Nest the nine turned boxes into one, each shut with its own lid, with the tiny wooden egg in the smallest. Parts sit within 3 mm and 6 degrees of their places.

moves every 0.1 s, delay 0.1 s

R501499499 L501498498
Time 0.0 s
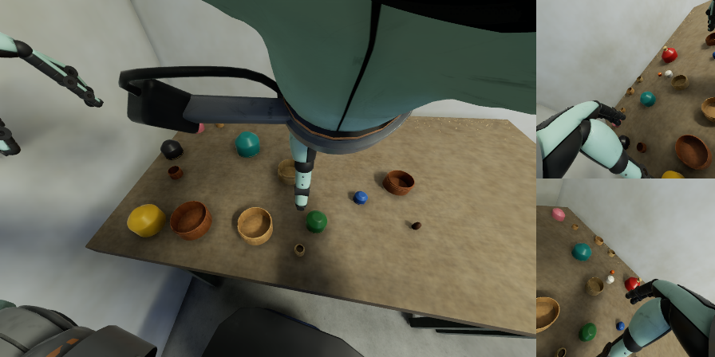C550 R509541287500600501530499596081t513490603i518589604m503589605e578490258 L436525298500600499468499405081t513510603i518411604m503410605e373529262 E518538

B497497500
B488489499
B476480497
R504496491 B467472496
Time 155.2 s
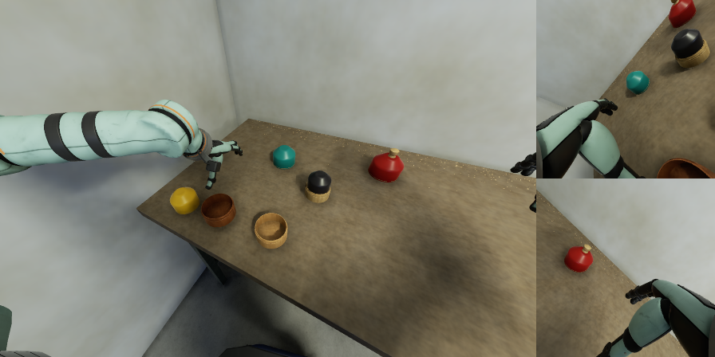C544 R606559300500600501555499583081t513490603i518589604m503589605e628522214 L470578339494600503457501410081t513531590i518391590m503389591e392529289 E512532

L491501498500498500500
L483502498500496499500
L474503497499494498500
L465502496499493498500
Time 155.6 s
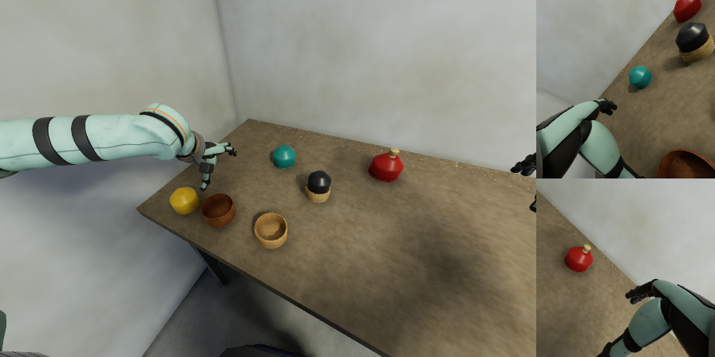C544 R606559300500600501555499583081t513490603i518589604m503589605e628522214 L464580338495600503461501408081t513531589i518390590m503389590e389529286 E512532

L458500495499491498500
L454500495499490498500t500496504i500504504m500505504
L454502495498490499500t500491508i500510508m500510509
L460505496498491499500t500489508i500512509m500512509
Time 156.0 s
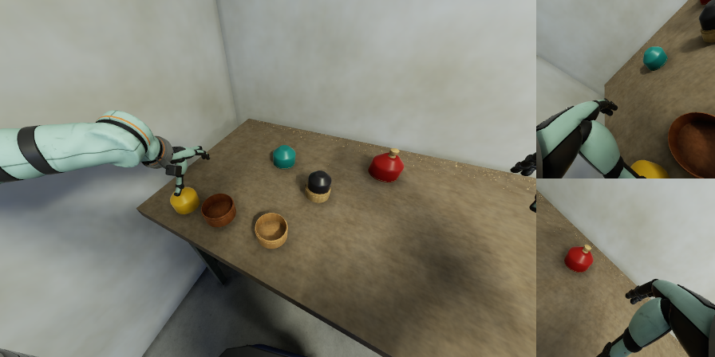C544 R606559301500600501555499583081t513490603i518589604m503589605e629522214 L446581337498600501474501403081t513529591i518392592m503391593e380528273 E512532

L470511498499493499500t500491506i500513508m500512508
L480515499500496500500i500506504m500506504
L489516499500498500500t500496502i500505503m500505503
L496512499t500496502
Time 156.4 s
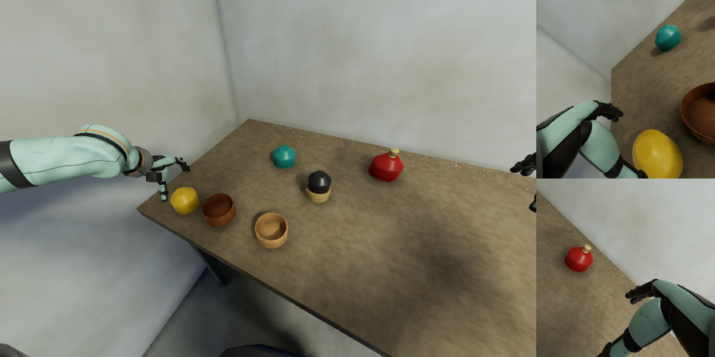C544 R606559301500600501555499583081t513490603i518589604m503589605e629522214 L434587336500600500483500401081t513519599i518404601m503403602e376528263 E512532

L499505499t500500501i500503501m500503501
Lt500505497i500501501m500501501
Lt500499500
Lt500497501
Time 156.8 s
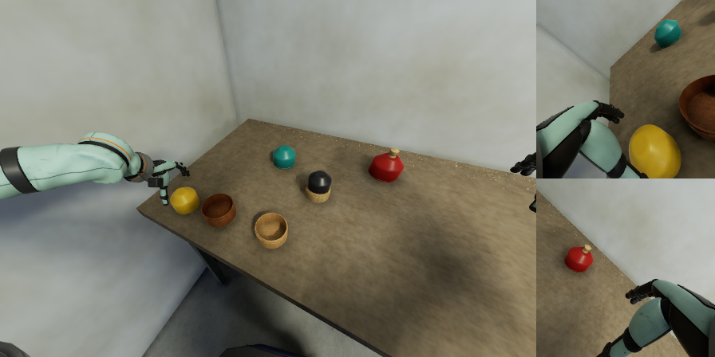C544 R606559301500600501555499583081t513490603i518589604m503589605e629522214 L433589336500600499483499401081t513519599i518407602m503406603e375528263 E512532

L500501499t500497501i500503501m500503501
L501507498t500498501i500503502
L501513498t500496502i500502501m500501500
L500519499t500494502i500504501m500501500
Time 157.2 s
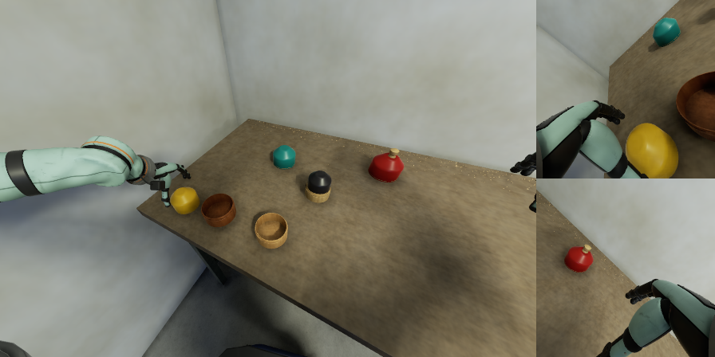C544 R606559301500600501555499583081t513490603i518589604m503589605e629522214 L433592336500600499483499401081t513515601i518409603m503408604e375528264 E512532

L500521499t500499500i500501500
L500516500t500498501i500501501
L500510500t500491502i500505502m500503501
Lt500482504i500512503m500506501
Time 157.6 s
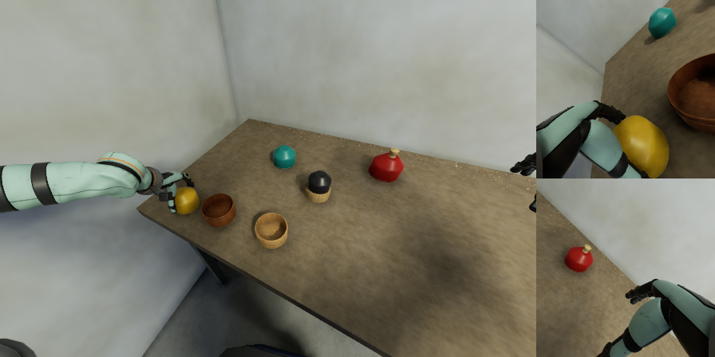C544 R606559301500600501555499583081t513490603i518589604m503589605e629522214 L433600336500600499483499401081t513512602i518411604m503409604e376531266 E512532

Lt500503499i500498499m500500501
Lt500498501i500503500m500505500
Lt500488503i500515501m500508501
L500499499t501474503i499523500m500512500
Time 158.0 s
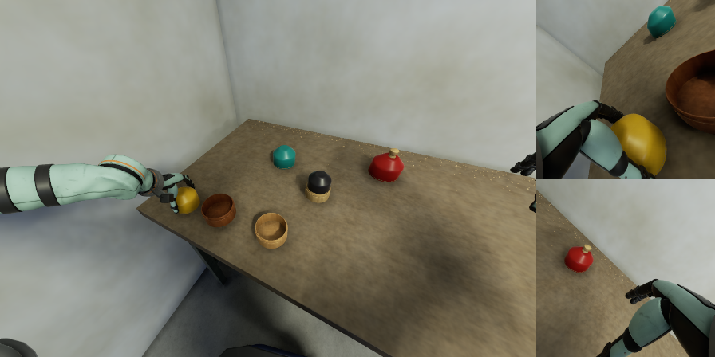C544 R606559301500600501555499583081t513490603i518589604m503589605e629522214 L433601336500600499483499401078t513506604i518416605m503414605e376531267 E512532

Lt501473502i499521500m500510501
Lt502473501m500507500
Li499521500
hold
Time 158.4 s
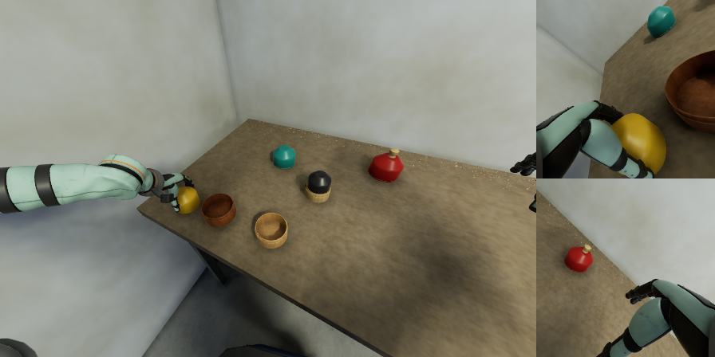C544 R606559301500600501555499583081t513490603i518589604m503589605e629522214 L433601336500600499483499401069t512501606i518420605m503420606e376531267 E512532

Lt501476501
hold
L500498499
L500492499
L500485499
L500482498
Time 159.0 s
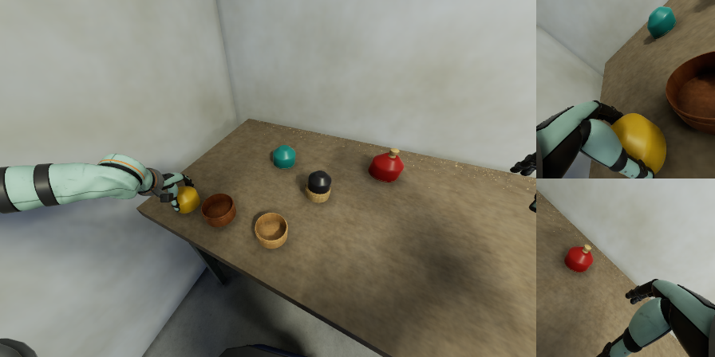C544 R606559301500600501555499583081t513490603i518589604m503589605e629522214 L433600336500600499483499401069t513501606i518420605m503420606e376531266 E512532

L500482498
L500488498
L500495499
hold
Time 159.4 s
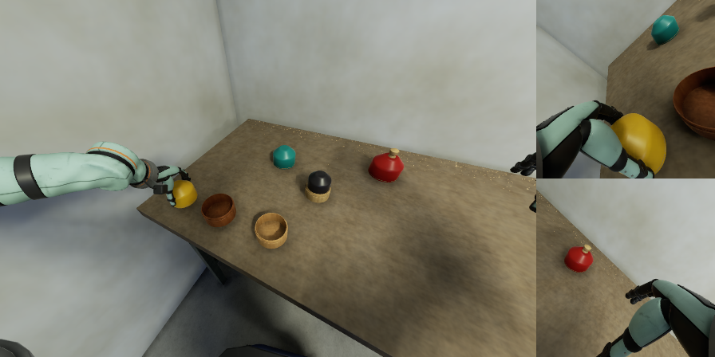C544 R606559301500600501555499583081t513490603i518589604m503589605e629522214 L433593336500600500483499401069t513501606i518420605m503420606e375529265 E512532

hold
L504492499
L510484499
L521480500500502500500
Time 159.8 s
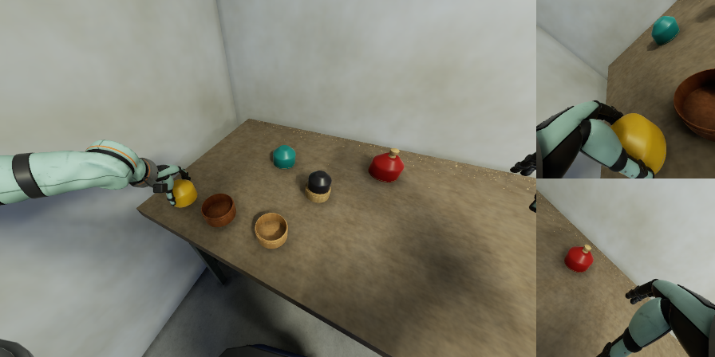C544 R606559301500600501555499583081t513490603i518589604m503589605e629522214 L434592336500600499483499401069t513501606i518420605m503420606e376529265 E512532

L532478501500504500500
L541479502500505500500e517499531
L547481502501505500500t500476501i500522500
L549483502501505500500
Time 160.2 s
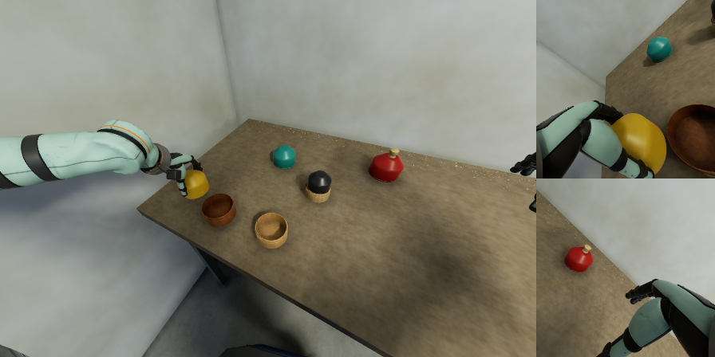C544 R606559301500600501555499583081t513490603i518589604m503589605e629522214 L448584337500600499478499402069t513501606i518420605m503420606e380529273 E512532

L548486502500506500500
L549487502500506500500
L550488501501505499500
L551489501501506499500
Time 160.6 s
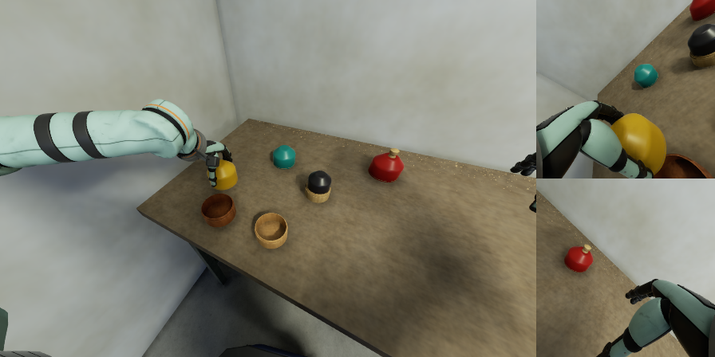C544 R606559301500600501556499583081t513490603i518589604m503589605e628522214 L469578338499600499470499405069t512501605i519420605m503420606e392529289 E512532

L551490502501506500500
L551491502501505500500
L551492502501506499500
L550494502501506499500t502477501i498522500
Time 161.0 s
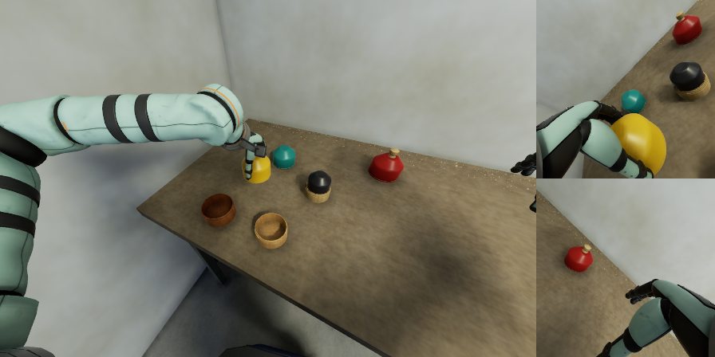C544 R606559300500600501556499583081t513490603i518589604m503589605e628522214 L493574339498600500462500407069t512501605i519420605m503420606e410528302 E512532

L550496502501506499500e546500515
L550498502501506499500
L549500503502505499500
L545504503502505499500
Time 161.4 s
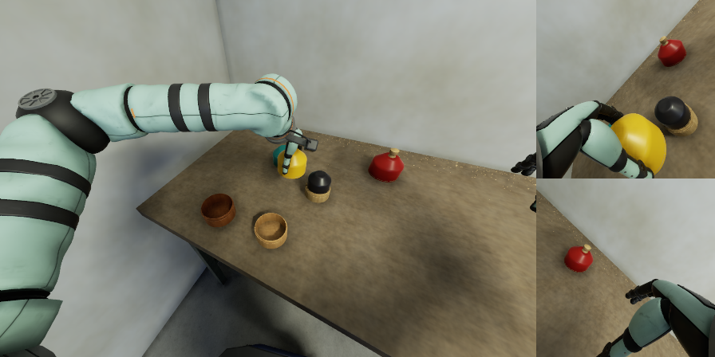C544 R606559300500600501556499583081t513490603i518589604m503589605e628522214 L516572340499600501454500411069t512501605i518420605m503420606e431527309 E512532

L539508502501505499500
L526511501
L512511500501501499500
L503507500501501499500
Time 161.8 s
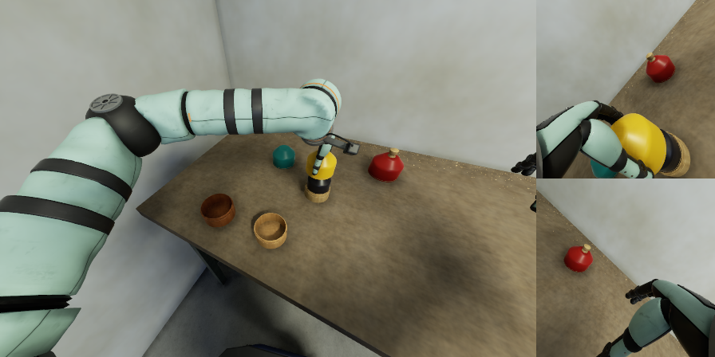C544 R605559300500600501556499583081t513490603i518589604m503589605e628522214 L533576341498600502449501414069t512501605i518420605m503420606e446531311 E512532

hold
hold
hold
hold
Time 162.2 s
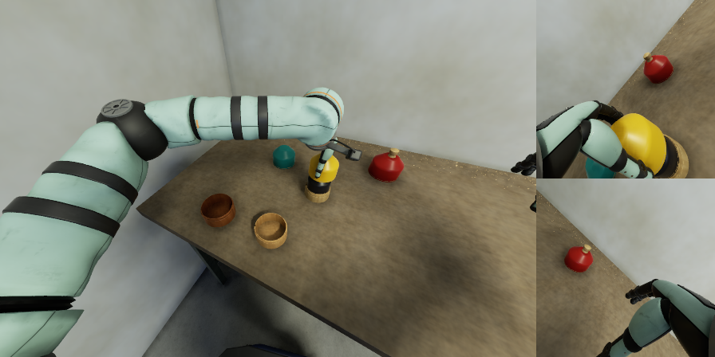C544 R605559300500600501555499583081t513490603i518589604m503589605e628522214 L535578342499600502448502415069t512501605i518420605m503420606e448532311 E512532

hold
L497498499
L496498499
hold
hold
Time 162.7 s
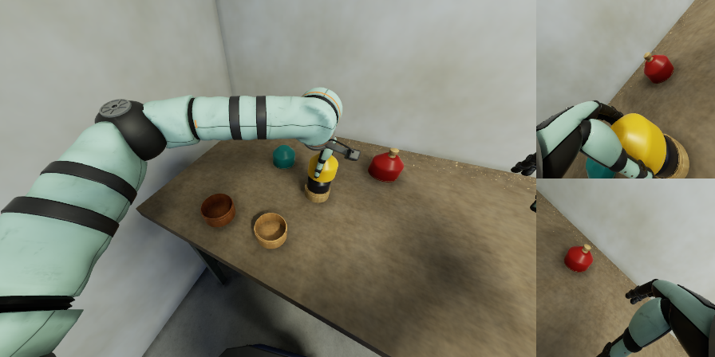C544 R605559300500600501555499583081t513490603i518589604m503589605e628522214 L534578342499600502448502415069t512501605i518420605m503420606e447532311 E512532

hold
L499502500
L499507500
L499511500
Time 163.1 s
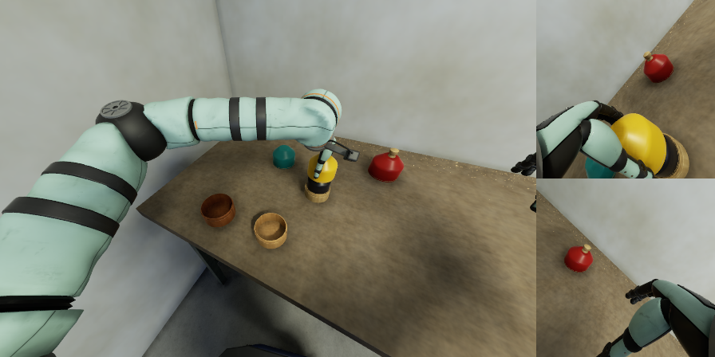C544 R605559300500600501555499583081t513490603i518589604m503589605e628522214 L534579342499600502448502415069t512501605i518420605m503420606e447533311 E512532

L498514500
L498517499
L498519499
L498516500
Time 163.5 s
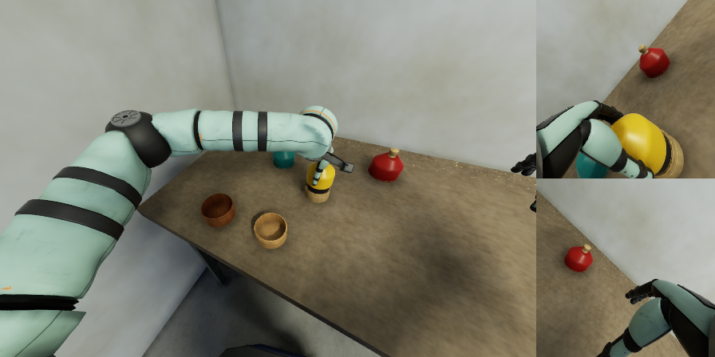C544 R605559300500600501555499583081t513490603i518589604m503589605e628522214 L534587342499600502448502415069t512501605i518420605m503420606e447537312 E512532

L499510500
L499504499
L499500499
hold
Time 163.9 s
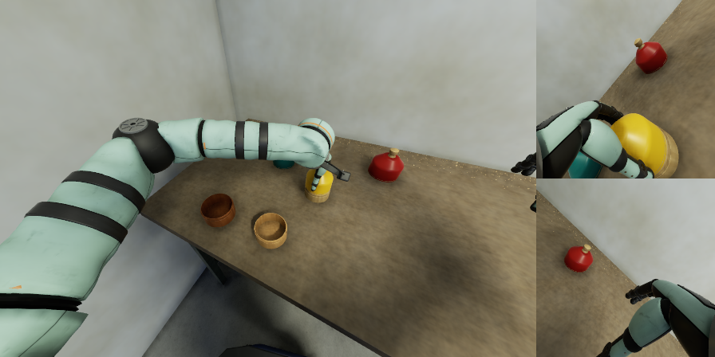C544 R605559300500600501555499583081t513490603i518589604m503589605e628522213 L534591342499600502448502415069t512501606i518420605m503420606e447540312 E512532

hold
L499499498t502474501i499525499m501508500
L499500498t502471500i499527499
L499500499t502470500m501509500
L499501499
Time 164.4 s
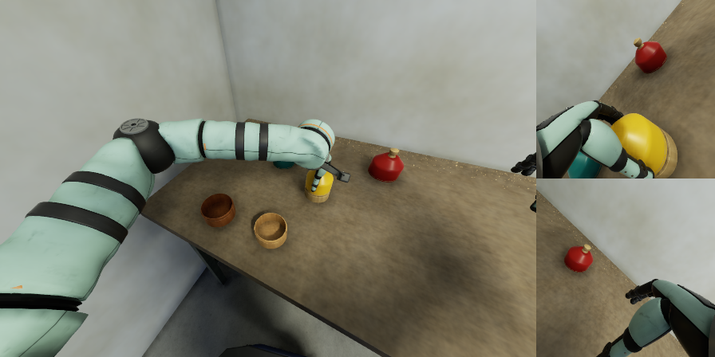C544 R605559300500600501555499583081t513490603i518589604m503589605e628522214 L534592342499600502448502415069t513501606i518420605m504420606e447540312 E512532

L499502499
L499503499
L499504499
L499505498
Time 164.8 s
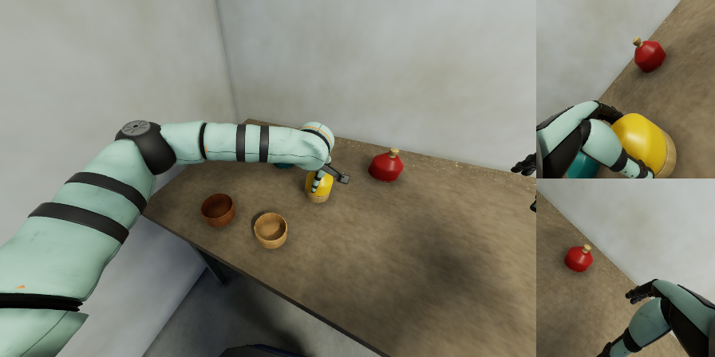C544 R605559300500600502555499583081t513490603i518589604m503589605e628522214 L534593342499600503448502415068t513501606i518420605m504420606e447541313 E512532

L499507499
L499508499
L499508499
Lt502467499i500525499m500508499
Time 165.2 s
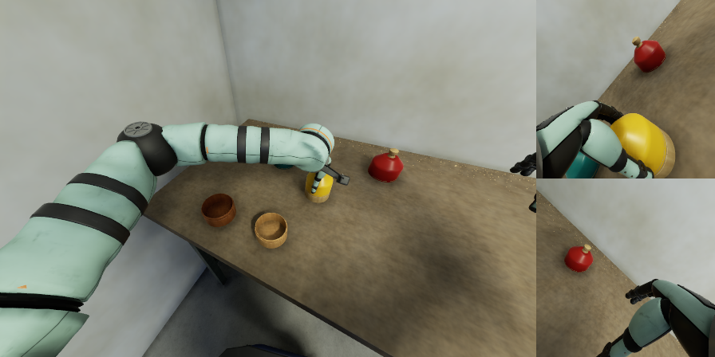C544 R606559301500600502555499583081t513490603i518589604m503589605e628522214 L534594343500600503448502415068t512501605i517420605m503420606e448542313 E512532

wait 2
L499502500t502470500i499524499
L499497500t502472500i499523499m500507500
L499491500t502473500
L498485499i500522500
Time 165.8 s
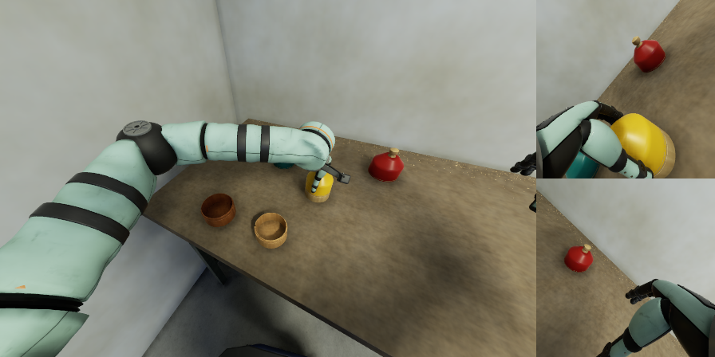C544 R606559301500600501555499583081t513490603i518589604m503589605e628521214 L534593342499600502448501415068t512501605i518420605m503420605e448541312 E512532

L498482497t501474500i500521500
L498483497t501474501
L498489498
hold
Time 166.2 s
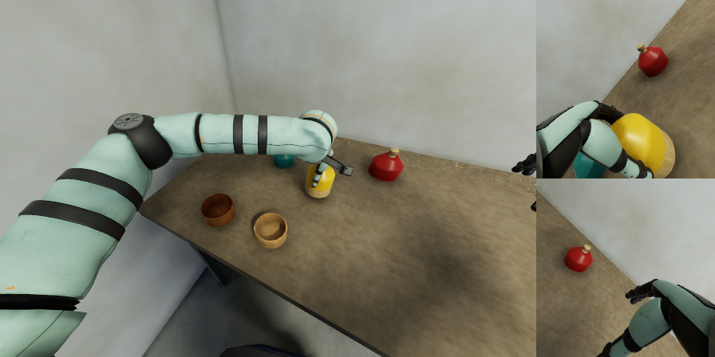C544 R605559300500600502555499583081t513490603i518589604m503589605e628522214 L534587342499600503448502415069t512501605i518420605m503420605e447538312 E512532

L499498500
hold
Lt501475501m501506500
hold
L496497496
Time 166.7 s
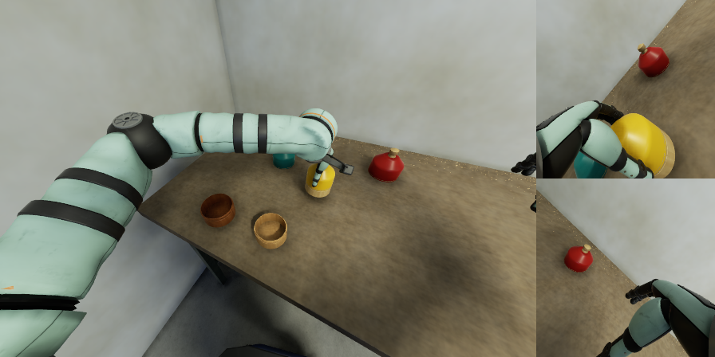C544 R605559300500600501555499583081t513490603i518589604m503589605e628522213 L534586342499600502448502415069t512501606i518420605m503420605e447538312 E512532

L491497491t502475501
L484494484i498521500
L477490478
L471486474499501500500
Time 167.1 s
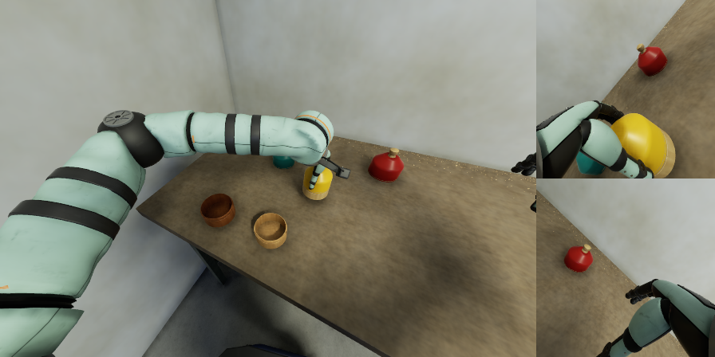C544 R605559300500600501555499583081t513490603i518589604m503589605e628522213 L530586338499600503448502415069t512501606i519420605m504420605e443536312 E512532

L467483470e469484494
L465483468e468481491
L465484468499501500500e467483489
L465486467
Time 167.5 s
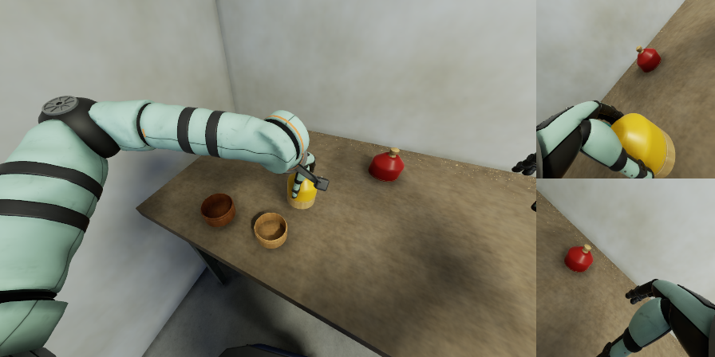C544 R605559300500600501555499583081t513490603i518589604m503589605e628522213 L517580326500600502447502415069t512501606i518420605m504420605e429529309 E512532

L465489467
L469494472
L474502478
L483509485499501500500
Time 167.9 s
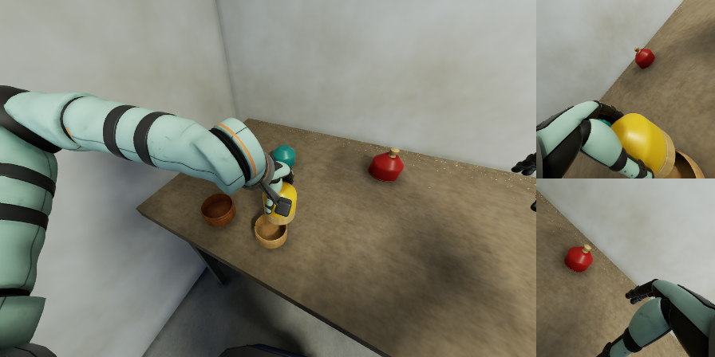C544 R606559300500600501555499583081t513490603i518589604m503589605e628522214 L502576312501600502446502416069t512501606i518420605m504420605e415524303 E512532

L492513492
L497510497
L499503499499500501500
hold
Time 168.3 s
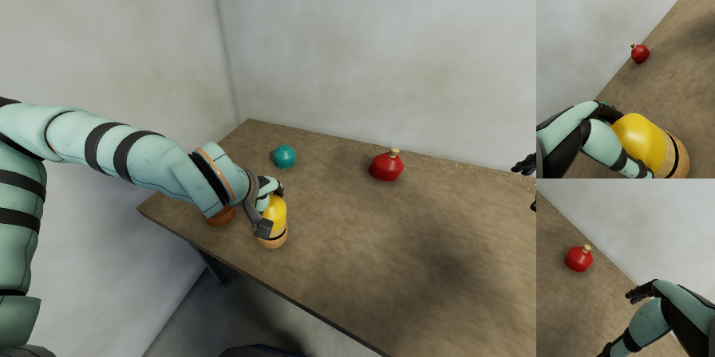C544 R606559300500600501555499583081t513490603i518589604m503589605e628522214 L498581308501600501446502416069t512501606i518420605m504420605e412526302 E512532

hold
hold
L499499499
L499502500
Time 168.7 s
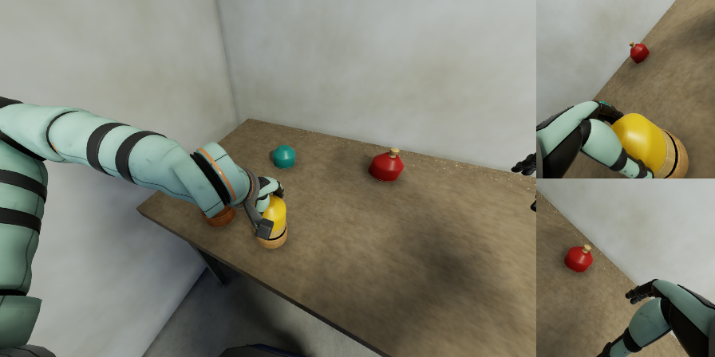C544 R606559300500600501555499583081t513490603i518589604m503589605e628522214 L498581308500600501446501416069t512501606i518420605m504420605e412526302 E512532

L500505501501500500500
L501512500
L500519498
L499520498
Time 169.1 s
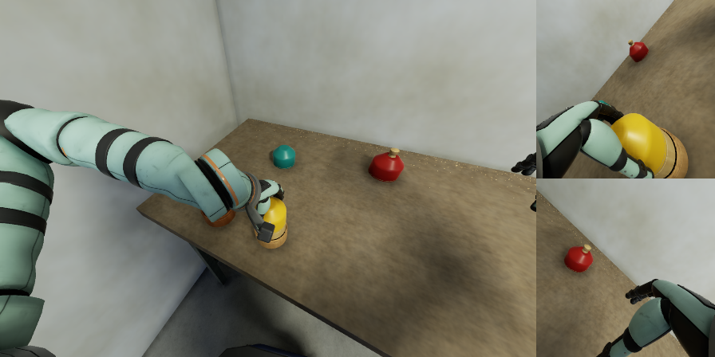C544 R606559300500600501555499583081t513490603i518589604m503589605e628522214 L498585309500600502446501416069t512501606i518420605m504420605e413529304 E512532

L499517499t501481501i500516501m500505500
L499509499t500494501i500505501m500502500
Lt500501500i500499500m500499500
Lt500501500
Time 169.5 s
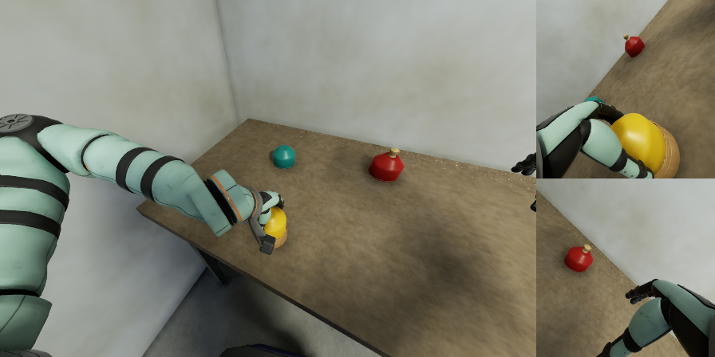C544 R606559300500600501555499583081t513490603i518589604m503589605e628522214 L498592309500600502446501416070t512502605i518419605m504420605e413534305 E512532

Lt500501500i500499500m500498500
Lt500501500i500498500m500498500
Lt501504499i500494500m500492500
Lt501509496i500490498m500491499
Lt501511495
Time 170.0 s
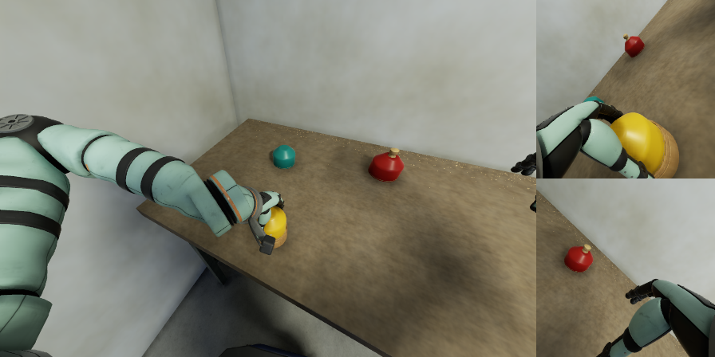C544 R606559300500600501555499583081t513490603i518589604m503589605e628522214 L498592309500600502446501416080t512507604i518414605m504415605e413534305 E512532

Lt501507497i499498499m500497499
Lt500501500
Lt500497502i500501500
hold
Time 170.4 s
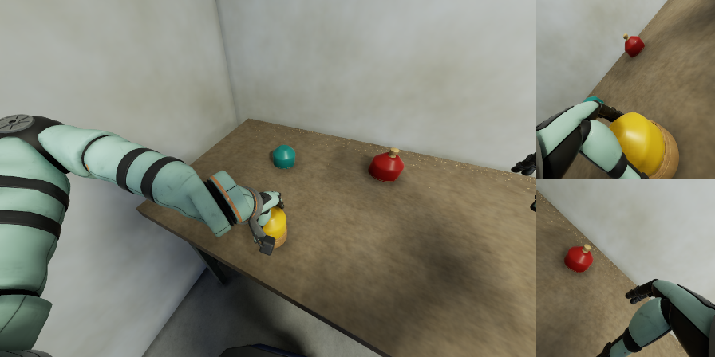C544 R606559300500600501555499583081t513490603i518589604m503589605e628522214 L498592309500600502446501416081t513515601i518410604m503408604e413534305 E512532

hold
hold
L499491498i500497498
L499482499i500496498
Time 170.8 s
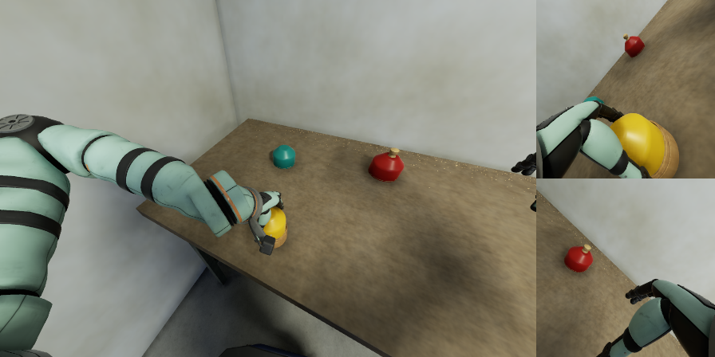C544 R606559300500600501555499583081t513490603i518589604m503589605e628522214 L498592309500600502446501416081t513513603i518411604m503408604e413534305 E512532

L500472506i500496498
L501467514t500501499i500496498m500499499
L503467525500499500500t500508496i500490495m500493496
L504470536i500489494
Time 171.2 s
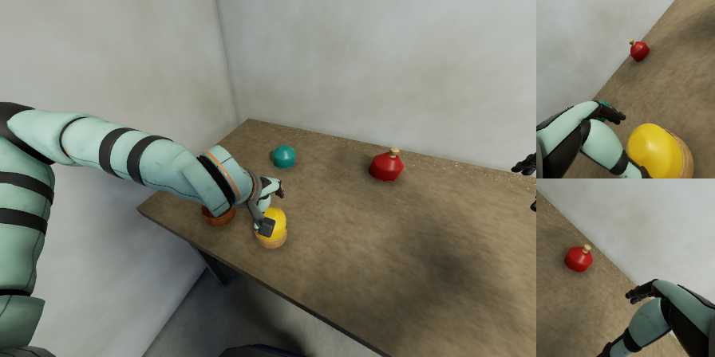C544 R606559300500600501555499583081t513490603i518589604m503589605e628522214 L498582312500600502446501416081t513512603i518411604m503408604e412527303 E512532

L506477542500499500500t500505497
L508485545
L509492547500499500500
L509497548
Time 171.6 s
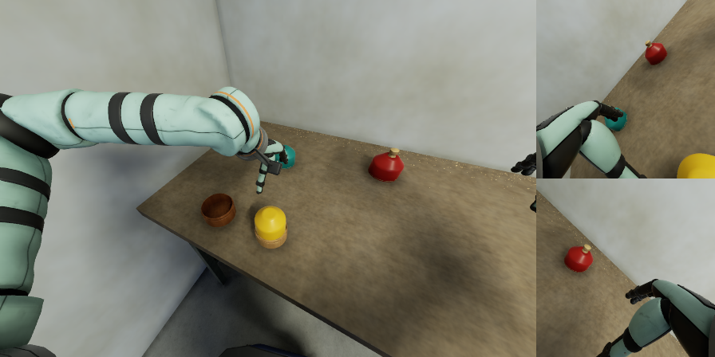C544 R606559300500600501555499583081t513490603i518589604m503589605e628522214 L502572330500600500447500415081t513519599i517404601m503402600e414526303 E512532

L508500548
L508503548501499500500
L508507548
L508510547501499499500
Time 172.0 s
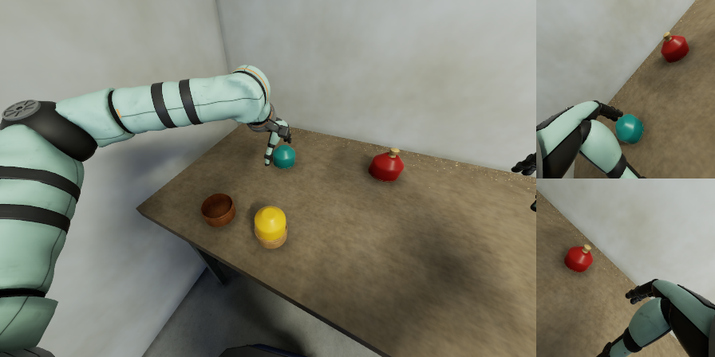C544 R606559300500600501555499583081t513490603i518589604m503589605e628522214 L506572352499600499448499415081t513519599i517403601m503401600e422531308 E512532

L507514546
L507517545501499500500
L506521538
L506522530
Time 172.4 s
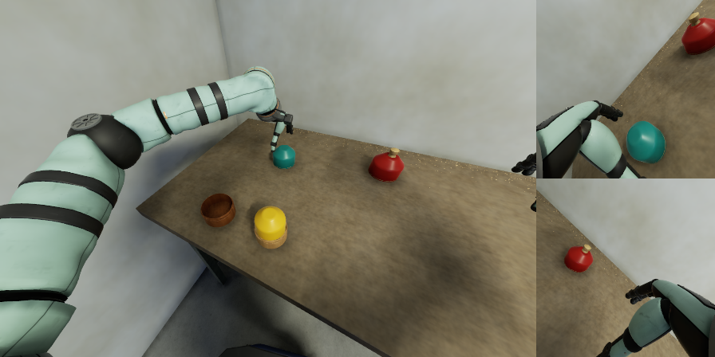C544 R605559300500600501555499583081t513490603i518589604m503589605e628522213 L509578373499600498448498414081t513519599i517403601m503401600e435538312 E512532

L504520519
L501516509501499500500
L499509502501499500500
hold
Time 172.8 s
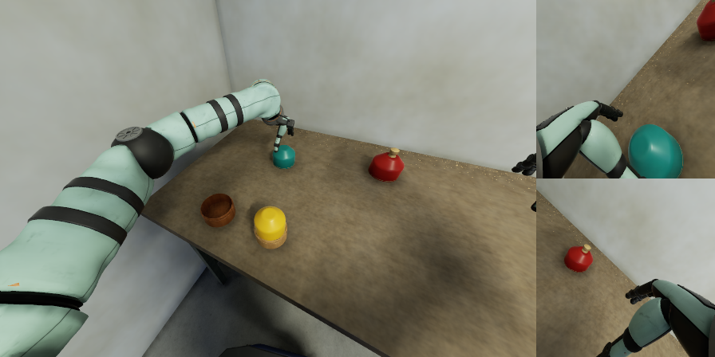C544 R605559300500600501555499583081t513490603i518589604m503589605e628522213 L511587383499600498449498414081t513519599i517403601m503401600e444545312 E512532

hold
hold
L499505500t500498501i500503501m500501500
L499513500t500495502i500506502m500502501
